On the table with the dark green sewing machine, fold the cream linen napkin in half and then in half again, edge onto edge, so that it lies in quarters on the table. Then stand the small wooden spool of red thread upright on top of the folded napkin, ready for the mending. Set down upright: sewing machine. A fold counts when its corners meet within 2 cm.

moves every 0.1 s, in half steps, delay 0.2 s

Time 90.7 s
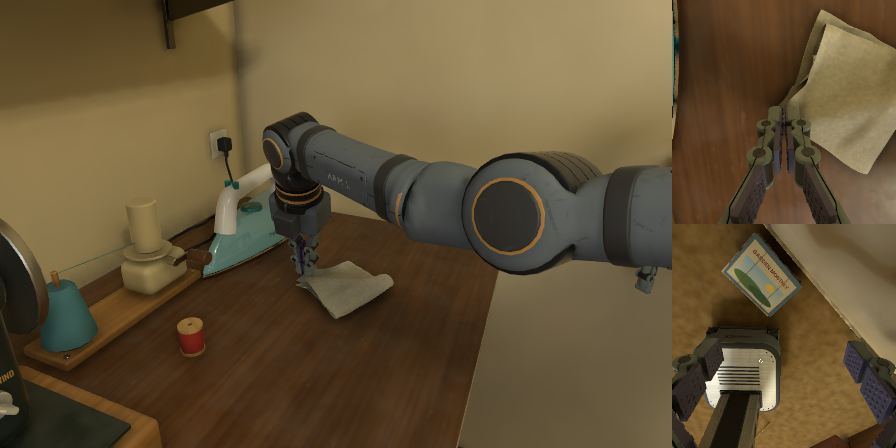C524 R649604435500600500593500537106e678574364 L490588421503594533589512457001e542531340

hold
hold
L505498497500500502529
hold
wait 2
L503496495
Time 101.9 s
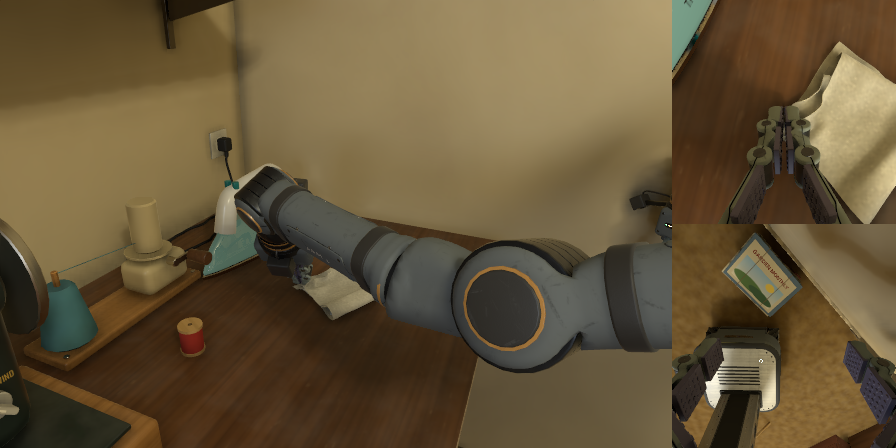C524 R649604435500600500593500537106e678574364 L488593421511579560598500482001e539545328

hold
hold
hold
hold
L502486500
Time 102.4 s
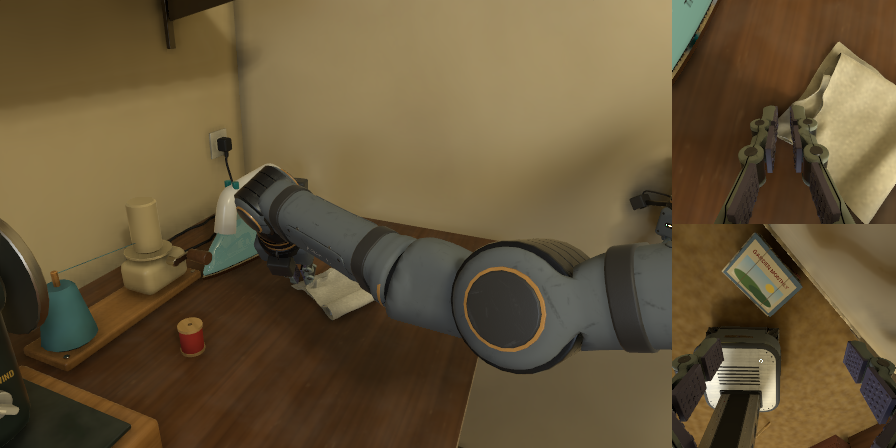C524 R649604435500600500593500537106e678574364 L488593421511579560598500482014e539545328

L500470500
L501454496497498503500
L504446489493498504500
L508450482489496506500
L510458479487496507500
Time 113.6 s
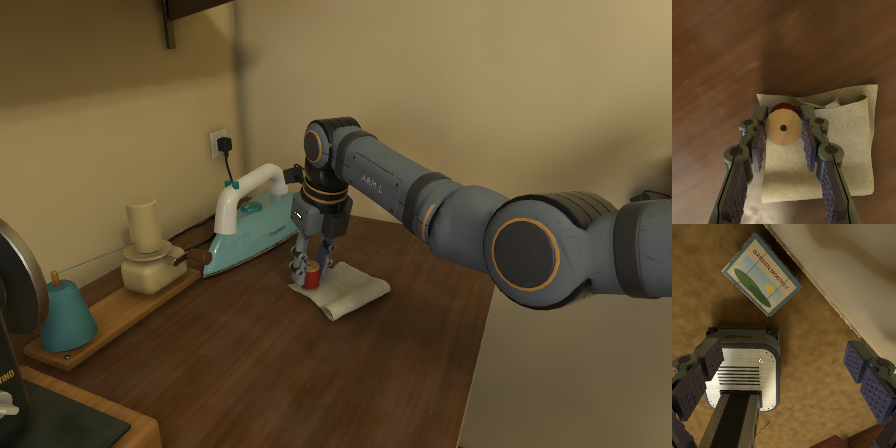C524 R649604435500600500593500537106e678574364 L492591420484596522580500560029e548540341

hold
hold
hold
L500482498
L497466497
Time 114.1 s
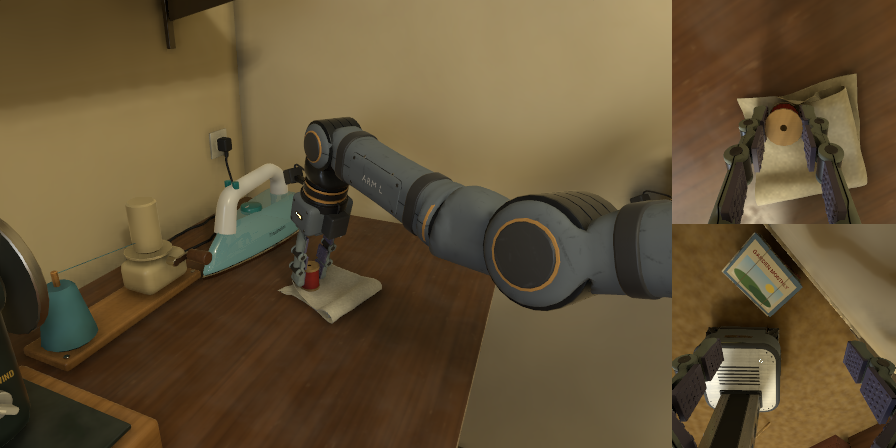C524 R649604435500600500593500537106e678574364 L492591420484596522580500560029e548540341

L495452497
L497452497
L500464498
hold
hold
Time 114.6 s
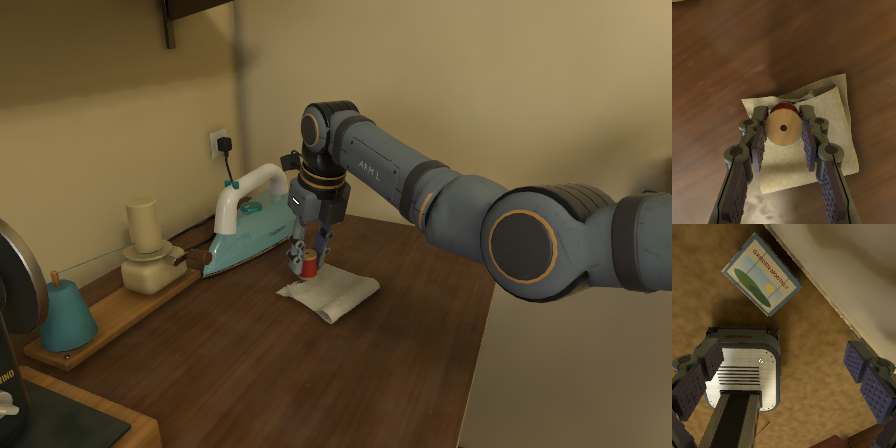C524 R649604435500600500593500537106e678574364 L490584420484596522580500560029e547538341

hold
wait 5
L496500482
L491502469
L486510464
L487514470
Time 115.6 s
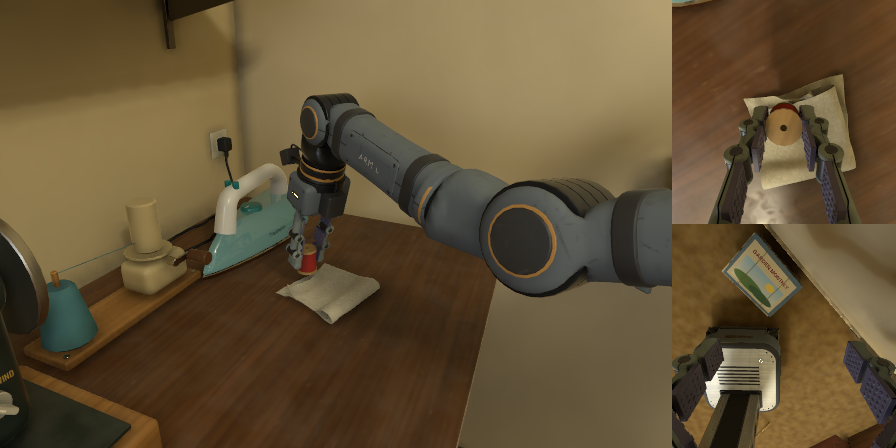C524 R649604435500600500593500537106e678574364 L490583419484596522580500560029e546539340

L490518482
L492520492
L493518495
L495518497
L497516497
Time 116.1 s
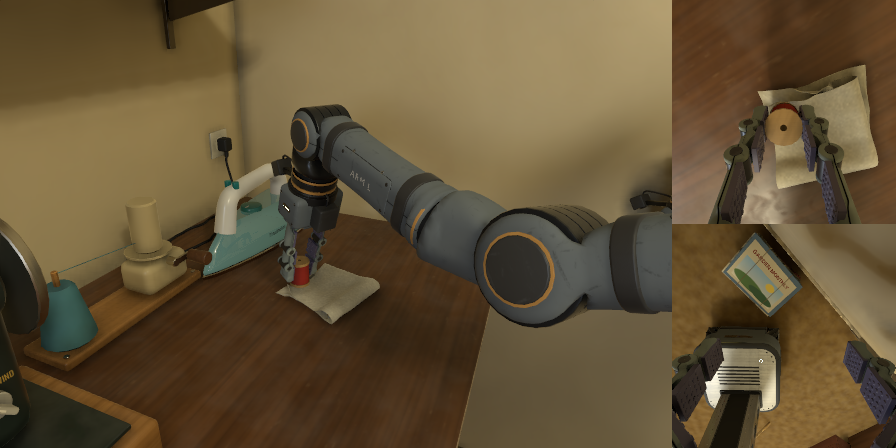C524 R649604435500600500593500537106e678574364 L487587415484596522580500560029e545542338

L499518496
hold
hold
hold
hold
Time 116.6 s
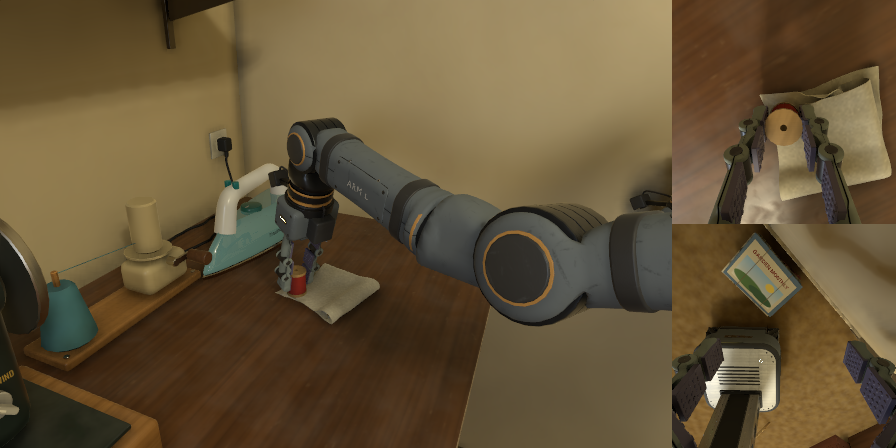C524 R649604435500600500593500537106e678574364 L486590415484596522580500560029e545542338

hold
hold
hold
hold
hold
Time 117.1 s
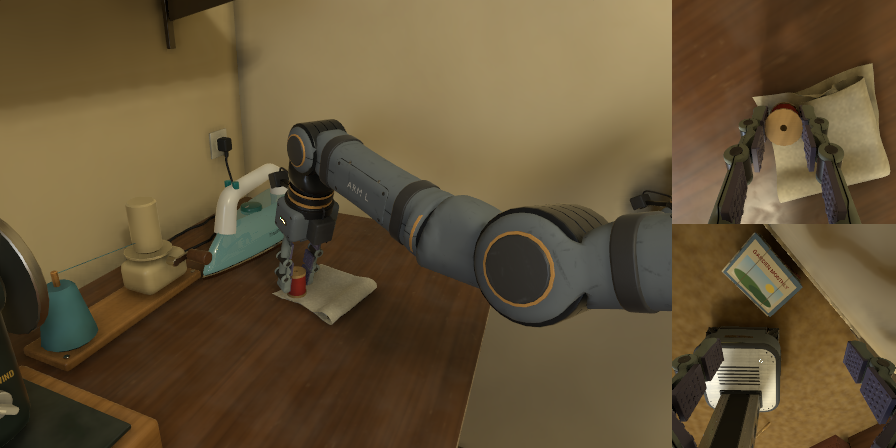C524 R649604435500600500593500537106e678574364 L486590415484596522580500560029e545542338

L502498498500500500523
hold
hold
hold
hold
hold
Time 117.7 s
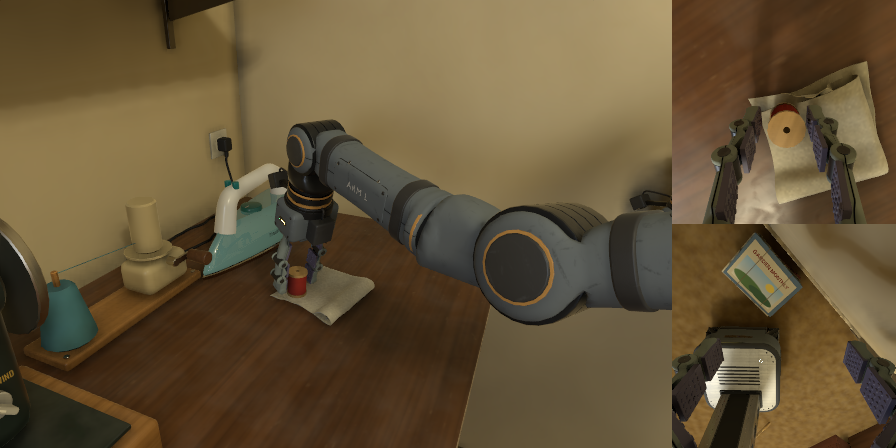C524 R649604435500600500593500537106e677574364 L486591415484596522580500560052e545542338

L505490497
L507476494
L508456490
L507436486
L504424481
L494420475
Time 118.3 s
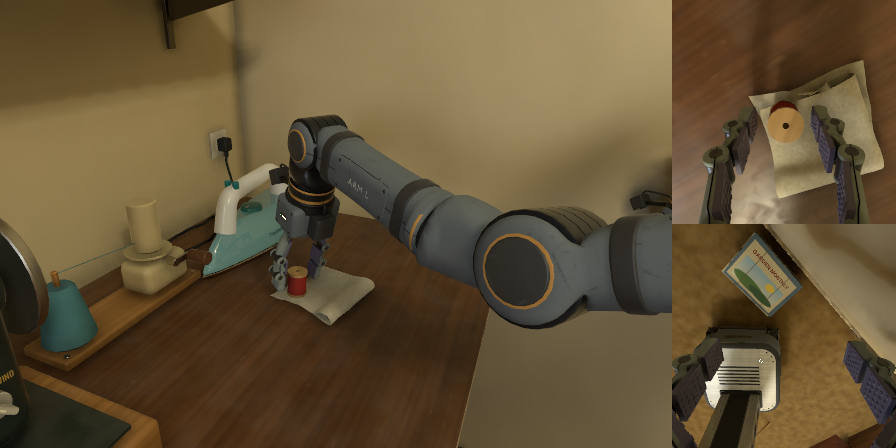C524 R649604435500600500593500537106e678574364 L487587414484596522580500560052e545543337

L485424470
L481434471
L483452477
L491470488
hold
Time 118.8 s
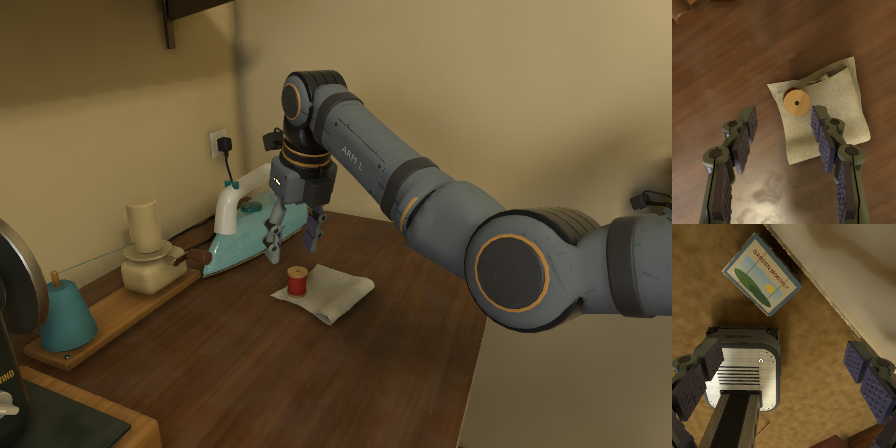C524 R649604435500600500593500537106e678574364 L485572410484596522580500560052e541540335

hold
hold
L494498491500508500500
L484500485500518500500
L470504476500530502500
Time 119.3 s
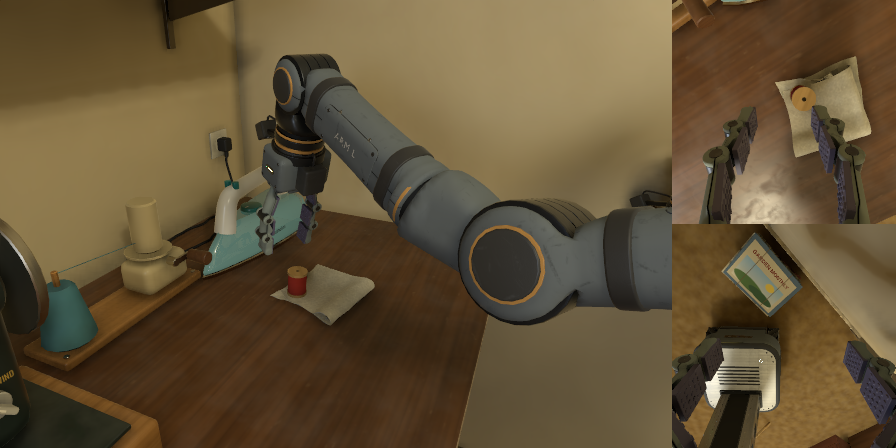C524 R649604435500600500593500537106e678574364 L484570409484596522580500559052e541540335

L461506470502540502500
L455508465502544500500
L456506467502544500500
L463504471500538500500
L473504477500530500500
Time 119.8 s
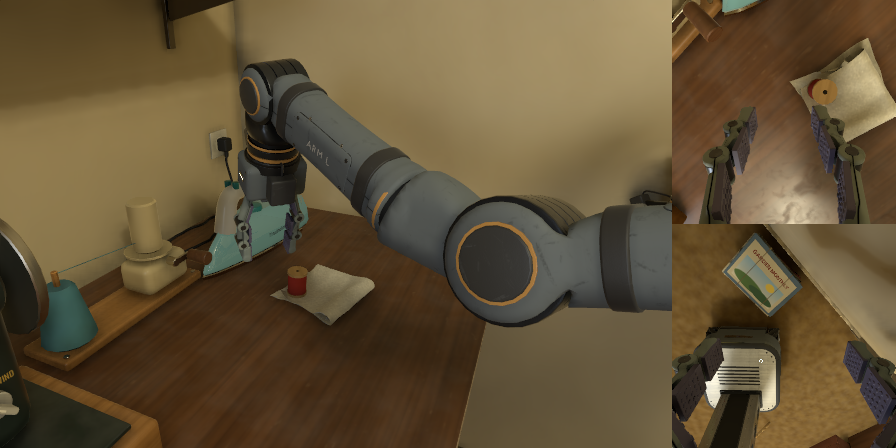C524 R649604435500600500593500537106e678574364 L476572403490596526593499537052e536536331

L484500485500518502500
hold
hold
hold
L503498497500500500500
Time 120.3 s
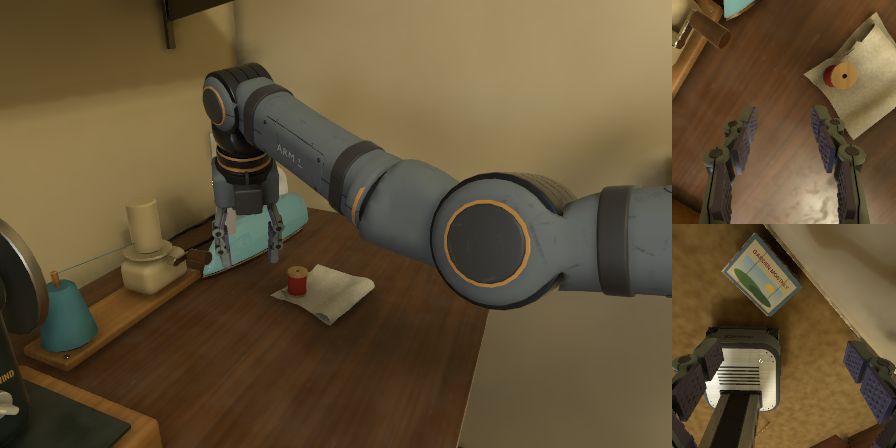C524 R649604435500600500593500537106e678574364 L472573401493596527597500524052e534533330

hold
hold
L519502512500490500500
L535508529500476500500
L555516547500462500500
L566520557500452500500
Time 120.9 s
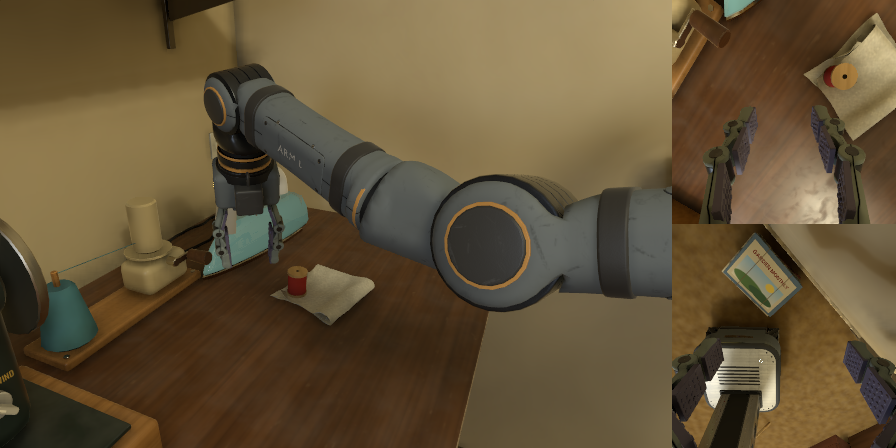C524 R649604435500600500593500537106e678574364 L473573402493596527596500528052e535534331

L571528560500448500500
L566534557500452500500
L548544541500466500500
L527552523500480500500
L510556508
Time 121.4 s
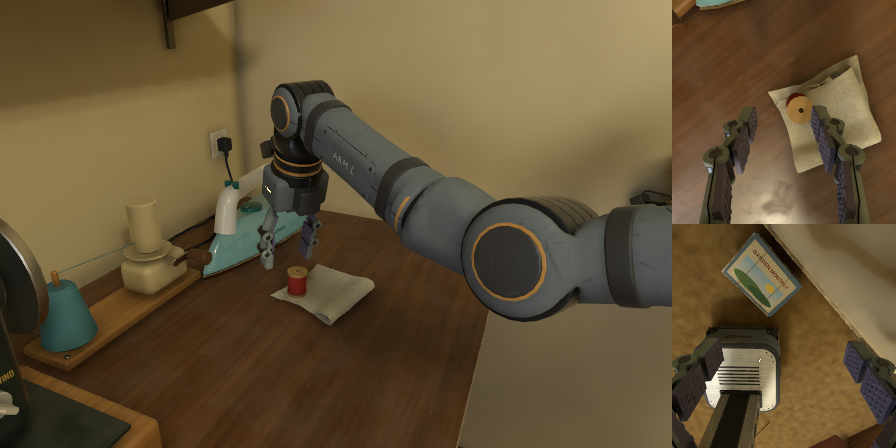C524 R649604435500600500593500537106e677574364 L486580414485596523582500557052e543540337

L502552502
L502536500
hold
hold
hold
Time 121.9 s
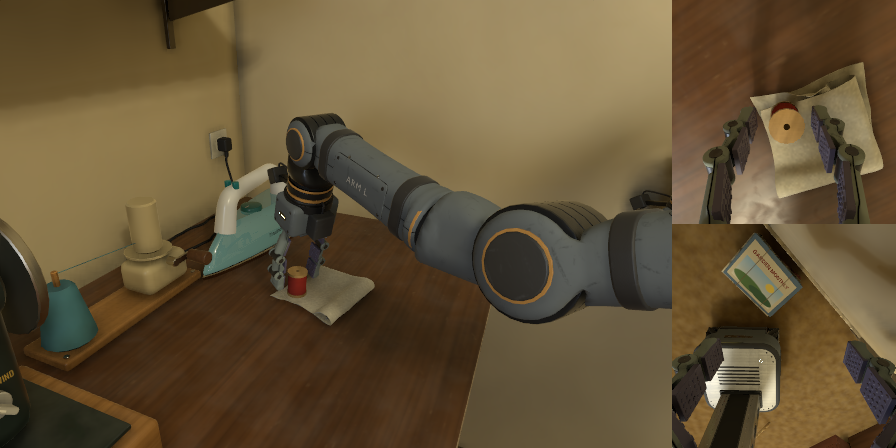C524 R649604435500600500593500537106e678574364 L486589415484596522580500560052e545541338

hold
L502496498500500502472
hold
hold
L502498498500500500500
hold
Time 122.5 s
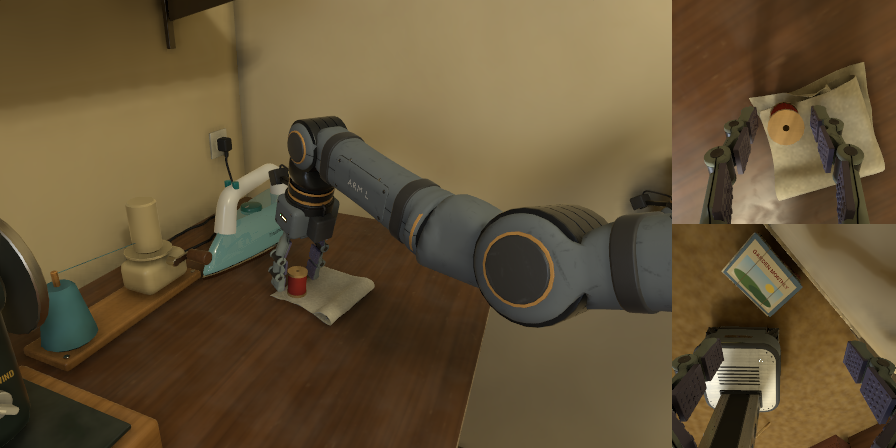C524 R649604435500600500593500537106e678574364 L486589415483596522580500560042e545542338

hold
L503496497
hold
hold
hold
L502480498
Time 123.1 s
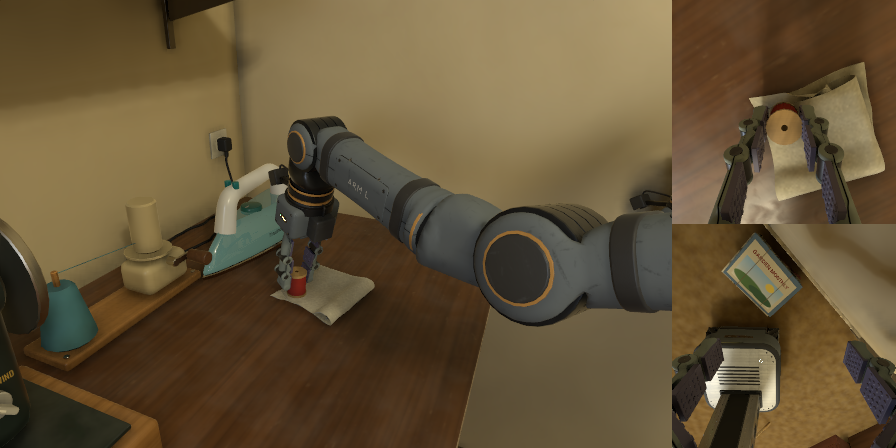C524 R649604435500600500593500537106e678574364 L487589415484596522580500560029e545542338

L502466498
L502452498
L503452497
L503464497
hold
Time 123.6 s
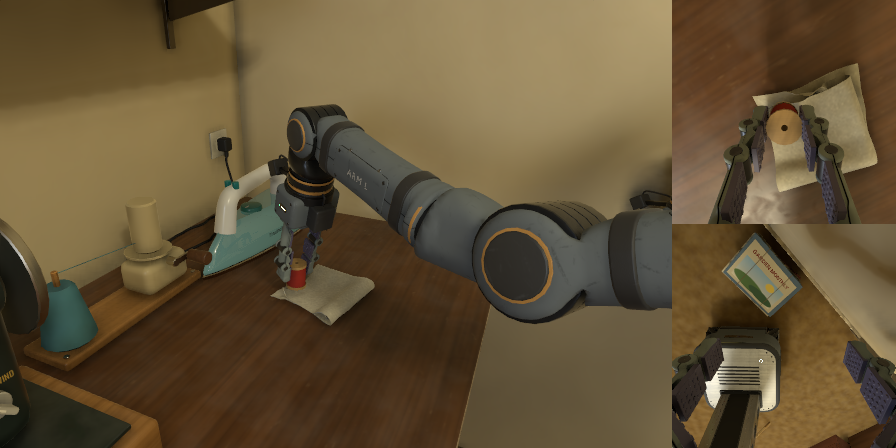C524 R649604435500600500593500537106e678574364 L486584415483596522580500560029e545541338

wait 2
L502496498
hold
L495498497
L485500495
L478504493
